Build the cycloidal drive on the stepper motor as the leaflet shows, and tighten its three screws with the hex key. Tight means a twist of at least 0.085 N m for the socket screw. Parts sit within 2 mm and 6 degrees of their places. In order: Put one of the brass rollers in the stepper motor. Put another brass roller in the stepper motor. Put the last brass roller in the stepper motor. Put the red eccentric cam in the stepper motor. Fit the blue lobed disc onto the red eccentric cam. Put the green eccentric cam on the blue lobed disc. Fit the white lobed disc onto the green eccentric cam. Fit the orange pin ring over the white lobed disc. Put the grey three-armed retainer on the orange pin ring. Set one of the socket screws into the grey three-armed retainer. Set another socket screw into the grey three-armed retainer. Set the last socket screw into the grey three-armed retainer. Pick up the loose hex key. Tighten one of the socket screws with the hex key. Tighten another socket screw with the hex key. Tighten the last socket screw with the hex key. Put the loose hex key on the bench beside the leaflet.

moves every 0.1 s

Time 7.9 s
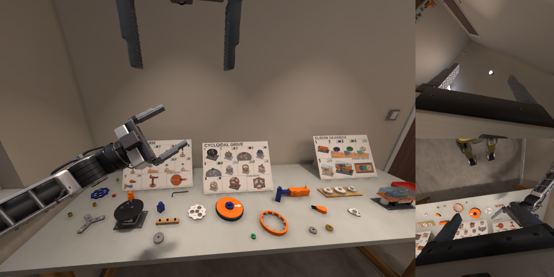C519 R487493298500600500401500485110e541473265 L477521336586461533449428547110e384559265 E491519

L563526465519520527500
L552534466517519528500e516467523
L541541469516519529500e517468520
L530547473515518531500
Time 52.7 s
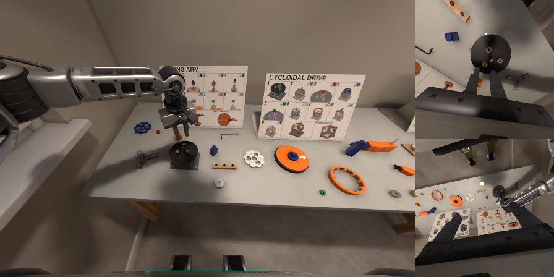C548 R499480303500600500400500500110e547460262 L470597337500600500412500453024e410528299 E500549

hold
hold
B505500496
B517500484
B532499470
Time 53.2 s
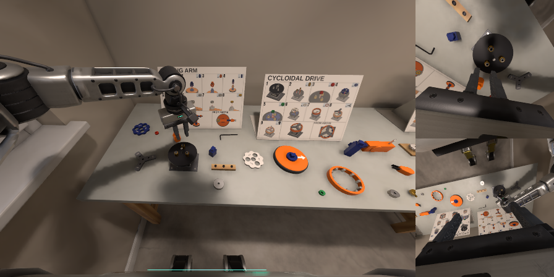C548 R499480303500600501400500500110e547460263 L470596337500600501412500453024e410529300 E500549

L501502503 B543498461
R502501504 L502502502 B545498460
B536499468
B519500482
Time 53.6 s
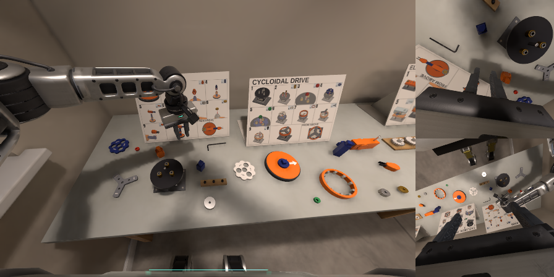C548 R499480303500600500400500500110e547460262 L470597337499600500412500453024e411528301 E500549

R498499495 L498498497
hold
hold
hold
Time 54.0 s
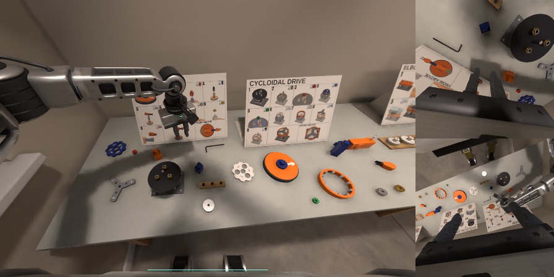C548 R498480303500600500400500500110e547460262 L470597337500600500412500453024e410528299 E500549

hold
hold
L499500500
L492502501500498500500
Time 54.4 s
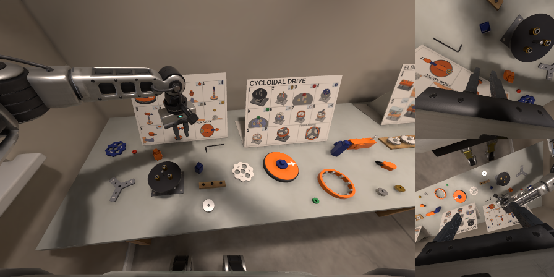C548 R498480303500600500400500500110e547460262 L470597337500600500412500453024e410528299 E500549

L482505502500496500504
L468508502500493500500
L455511503500490500507
L446514504500488500500
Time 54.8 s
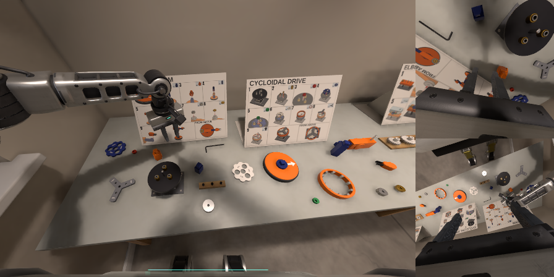C548 R499480303500600500400500500110e547460262 L457600338499600501417500444031e401530295 E500549

L441515505500487500500
L439515505500486500500
L439515505500486500506
L439516505500486500500
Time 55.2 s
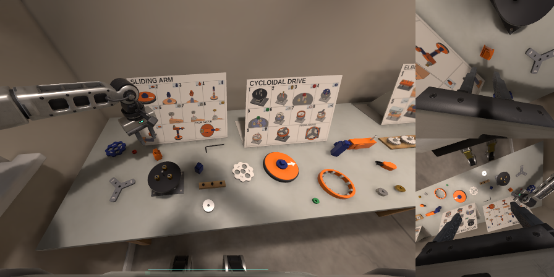C548 R499480303500600500400500500110e547460262 L434606340500600500428500430037e388532285 E500549

L442517505500486500500
L456527503500486500500e492506491
L473535502500488500503e500511498
L487532501500491500500
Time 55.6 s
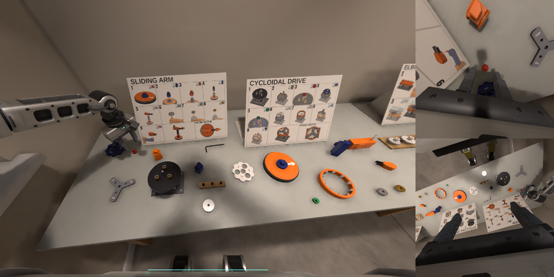C548 R498480303500600500400500500110e547460262 L411618341500600500446500416040e384536280 E500549

L496523501500494500500
L501512500
L501503500
hold
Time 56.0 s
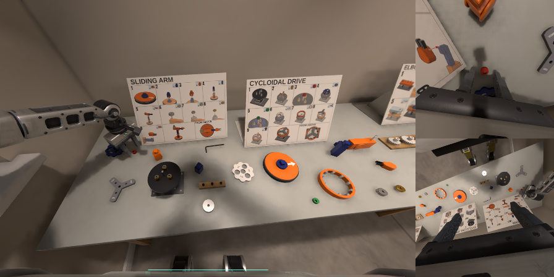C548 R499480303500600500400500500110e547460262 L410624342500600500451500413040e385539281 E500549

hold
hold
L500505500500493501500
L500510500501487501500
L501513500500490500500
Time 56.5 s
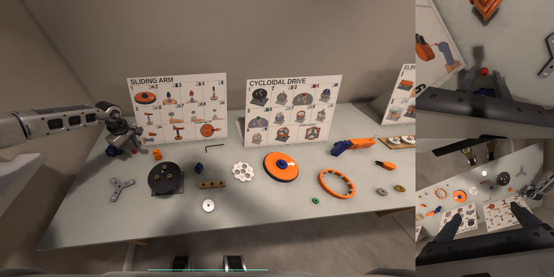C548 R499480303500600500400500500110e547460262 L410627342500600500459500409040e386540281 E500549

L500511500500496500500
L500507500
L500502500
hold
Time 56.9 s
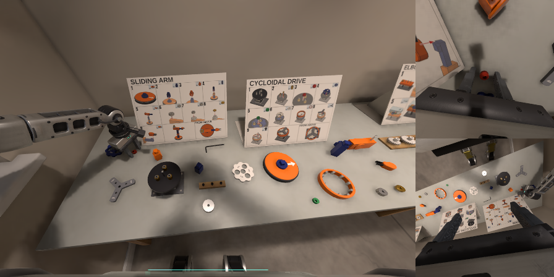C548 R499480303500600500400500500110e547460262 L410630342500600500463500407040e387542282 E500549

L500499500500500500460
L500500500
hold
hold
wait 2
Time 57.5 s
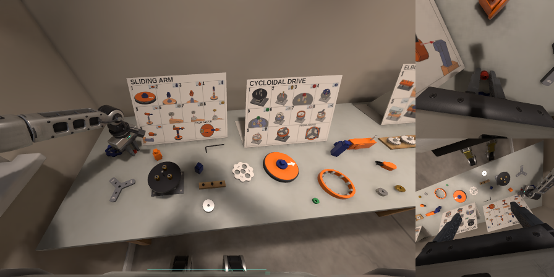C548 R499480303500600500400500500110e547460262 L410630342500600500463500407019e387542282 E500549

hold
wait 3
L500493500
L501484499
L507475494
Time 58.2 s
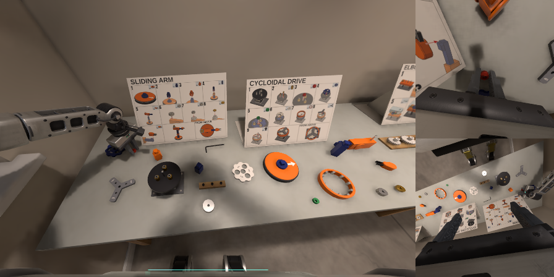C548 R499480303500600500400500500110e547460262 L410626341500600500463500407019e386540281 E500549

L515469488
L525466480
L534465474
L538465470
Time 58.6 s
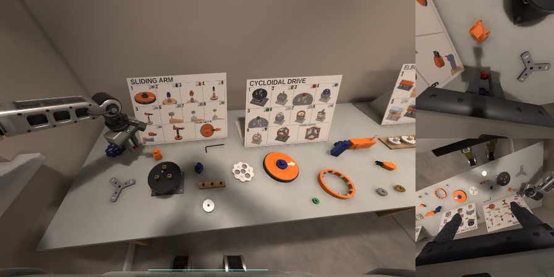C548 R499480303500600500400500500110e547460262 L420612333499600501463501407019e381534277 E500549

L539467469
L541473467e501486503
L544479466499501499500e506489508
L546487464
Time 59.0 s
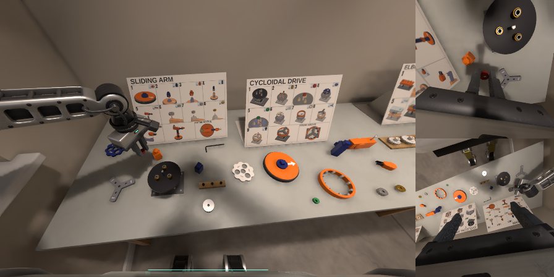C548 R499480303500600500400500500110e547460262 L438599319500600501462501407019e381528278 E500549

L546493464
L541500468
L533506474
L519512484
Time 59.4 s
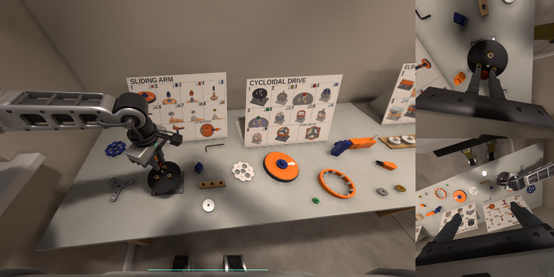C548 R498480303500600500400500500110e547460262 L456599305500600500462500408019e388529285 E500549

L506515494
L500511499
L500503501
hold
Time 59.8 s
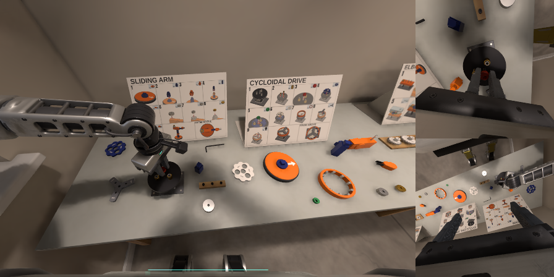C548 R498480303500600500400500500110e547460262 L457603304500600500462500408019e389531286 E500549

hold
L500504500500501500500
L500507500500502501500
L500508500
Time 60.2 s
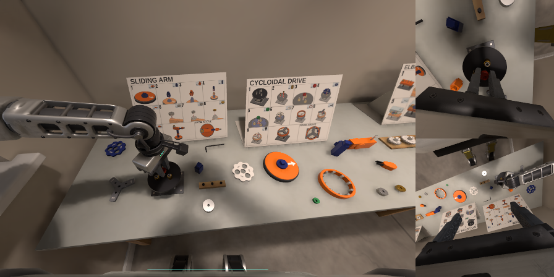C548 R498480303500600500400500500110e547460262 L458604304500600500461500408019e390532286 E500549

L499509500
L499511500
L500510500
L500510500
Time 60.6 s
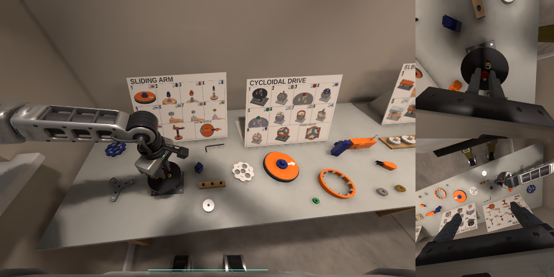C548 R499480303500600500400500500110e547460262 L457608304499600500460500408019e390534287 E500549

L500510500
L500509500
L500508500
hold
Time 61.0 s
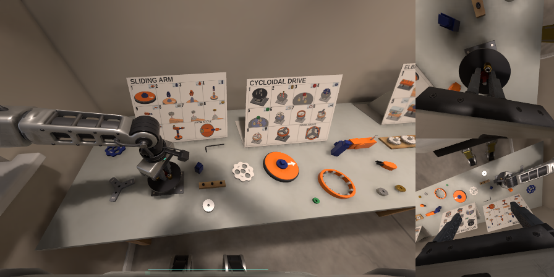C548 R499480303500600500400500500110e547460262 L457612304499600500460500408019e391536287 E500549

hold
hold
L500501500500500500510
L500501500500500500507
hold
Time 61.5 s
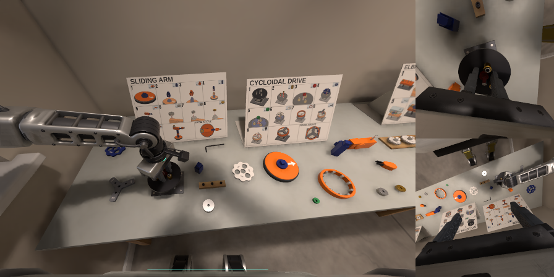C548 R499480303500600500400500500110e547460262 L457612304499600500460500408026e391536287 E500549

hold
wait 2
L500494500
L500488500
L500485500
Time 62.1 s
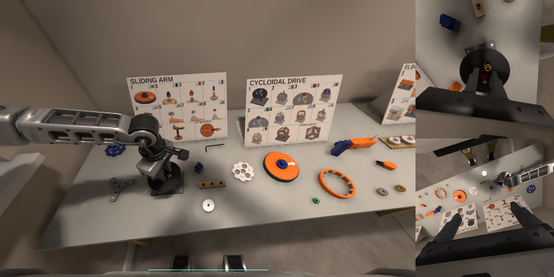C548 R498480303500600500400500500110e547460262 L457609304500600500460500408026e390535287 E500549

L499483501500498500508
L494480504500493500500
L486481508500488500513e489488491
L472491517500483500500e482490484
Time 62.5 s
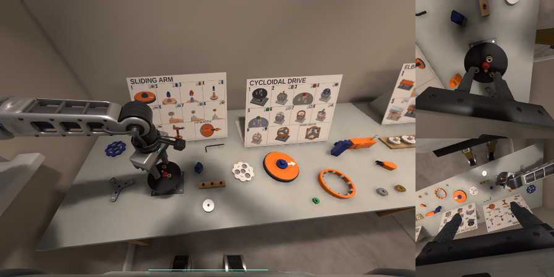C548 R498480303500600500400500500110e547460262 L454602306500600500469500405043e387531284 E500549

L458502525500480500510
L451508529500480500500
L450509529500480500510
L450508530500479500500
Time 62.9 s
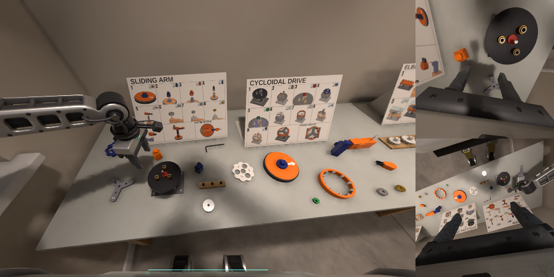C548 R499480303500600500400500500110e547460262 L435604317500600500499500400063e379530275 E500549

L449508530500479500510
L449508530500479500500
L449508530501480500511
L450508530501480500500e501501501
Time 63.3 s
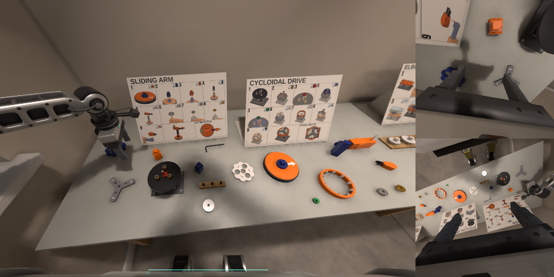C548 R498480303500600500400500500110e547460262 L412607331500600500531500405084e377532271 E500549

L450509529500479501510e505501507
L451509530500479501500
L453512529501479501509
L466522521501480500500
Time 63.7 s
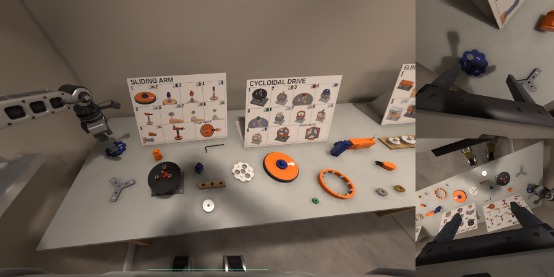C548 R499480303500600500400500500110e547460262 L390612343500600500560500420103e380534276 E500549

L481532512500482500503
L493530505500487501500
L499522502501492501500
L501511500
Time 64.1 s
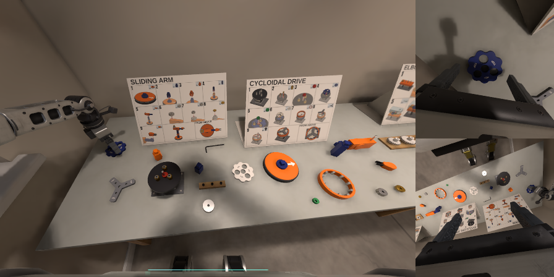C548 R499480303500600500400500500110e547460262 L385624347500600500575500434106e385541280 E500549

hold
L500500500500500500500
hold
hold
L501505500
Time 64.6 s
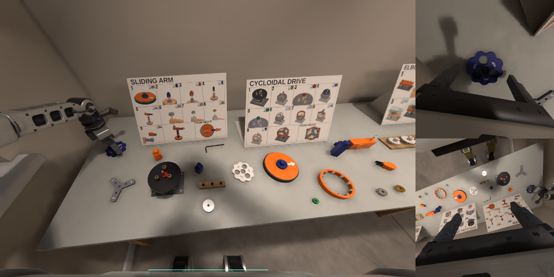C548 R498480303500600500400500500110e547460262 L385625347500600500575500434106e385541280 E500549

L501510499
L501512499
L501511500
L501507501
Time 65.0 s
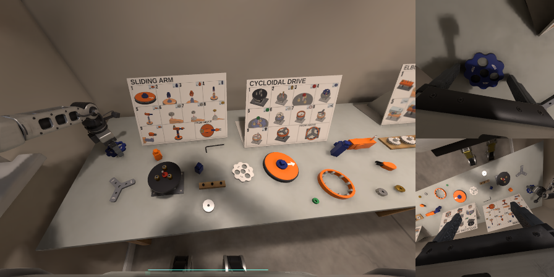C548 R498480303500600500400500500110e547460262 L386629346500600500575500434106e387544281 E500549

hold
hold
L500500499500499500460
L499500500500499500460
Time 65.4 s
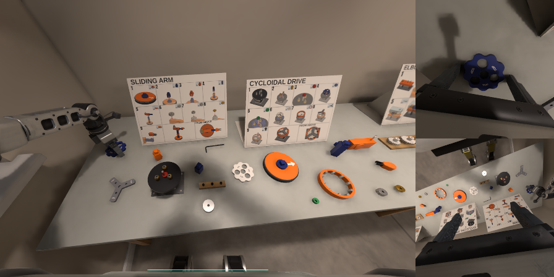C548 R498480303500600500400500500110e547460262 L386630346500600500576500435092e387544281 E500549

L499500500500500500460
L500500500500501500490
L501500500500500500490
L500500500500500500490
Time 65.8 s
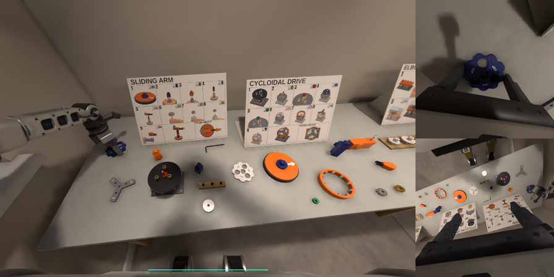C548 R498480303500600500400500500110e547460262 L386630346500600500575500434087e387544281 E500549

hold
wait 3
L500492500500502500500
L502483499500506500500
L511475493500513500500
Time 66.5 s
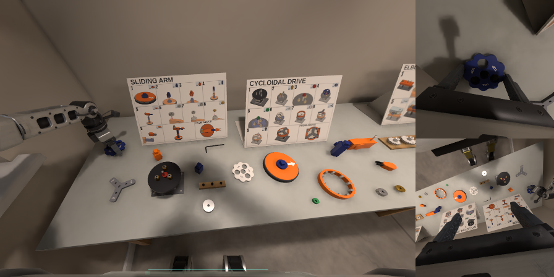C548 R499480303500600500400500500110e547460262 L386628346500600500574500433087e385542280 E500549

L524471486500520500500
L536470478500526500500
L545471473499528500500
L549473471499529500500
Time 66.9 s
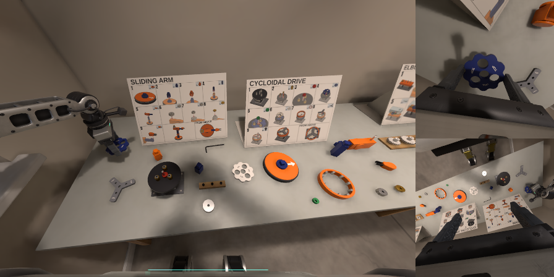C548 R499480303500600500400500500110e547460262 L400614338500600501544501410087e378535273 E500549

L550473470499530500500e495486495
L550473470499530500500
L550473470499529499500
L551476470499529499500
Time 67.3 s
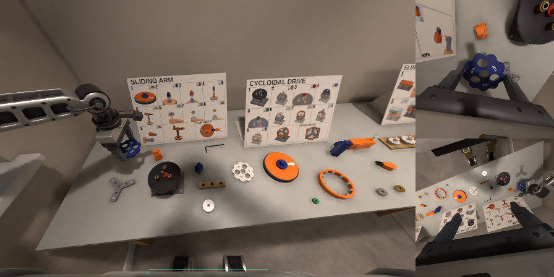C548 R499480303500600500400500500110e547460262 L422602325500600501500501400087e376530271 E500549

L552480469499530500500
L554488469499531500500
L554496469499530500500e518498524
L549505471499528499500e522500525
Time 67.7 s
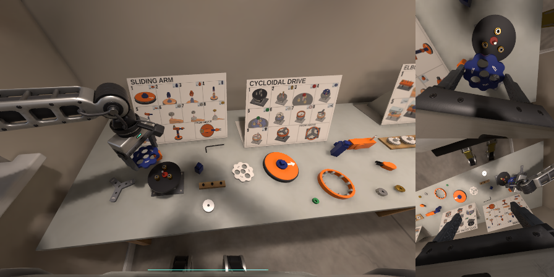C548 R499480303500600500400500500110e547460262 L445596311499600500456500410087e382528279 E500549

L541511476500525499500e523505523
L524517485500519500500e515507515
L508518495500512500500
L501511500500506499500
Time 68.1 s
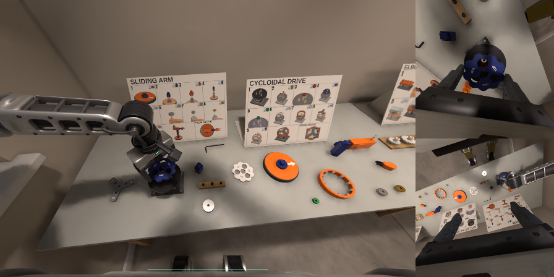C548 R499480303500600500400500500110e547460262 L456602304499600500432500427087e389530286 E500549

hold
L500500500
L500500500
hold
L499503500
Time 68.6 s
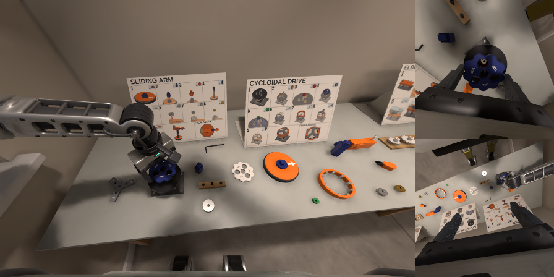C548 R498480303500600500400500500110e547460262 L456603304500600500430500428087e389531286 E500549

L499506500
L500508500
L500509500
L500509500
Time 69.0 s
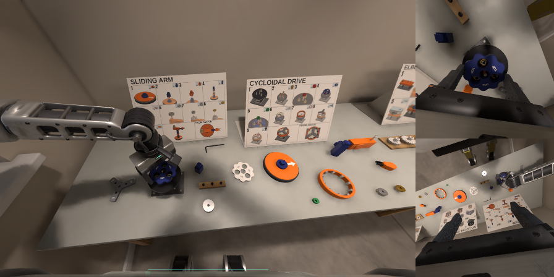C548 R498480303500600500400500500110e547460262 L456606304500600500430500428087e389533286 E500549

L500509500
L500509500
L500509499
L500508500
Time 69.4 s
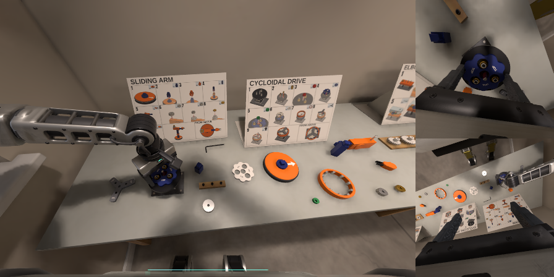C548 R499480303500600500400500500110e547460262 L456611304500600500430500428087e389535286 E500549

L500506500
L500504500
hold
hold
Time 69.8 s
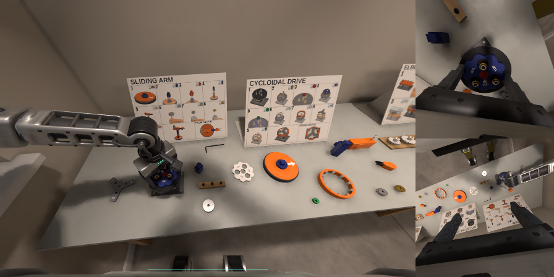C548 R498480303500600500400500500110e547460262 L456612304500600500430500428087e390535286 E500549

L500501500500499500500
hold
L500501500500500500500
L500501500500500500511
